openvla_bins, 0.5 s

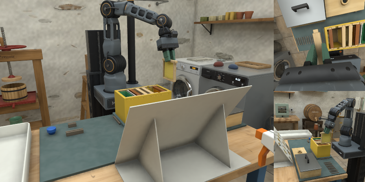R 166 -162 1029, 16 99 -2, -91 14 -39, 17. Base. Camera 441, -1 -96 -29

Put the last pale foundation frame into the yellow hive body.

68 154 107 128 128 128 1 128 128 128
